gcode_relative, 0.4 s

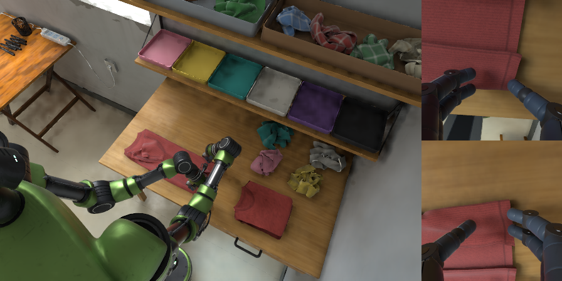R 603 -145 803, 0 0 -100, -1 -100 0, 40, tips 0 -29 146, 12 28 147, -12 28 146. L 452 -144 801, 0 0 -100, -1 -100 0, 40, tips 0 29 145, 12 -28 146, -12 -28 147. Base. Camera 79 -384 2017, 45 22 -86, 46 -89 1

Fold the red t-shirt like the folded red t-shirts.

T1 G91 G1 X-1.5 Y1.6 Z-6.3 A0.5 B0.1 C0.5 S39.7
T2 G91 G1 X0.6 Y2.3 Z-5.0 A0.0 B0.0 C0.0 S40.4
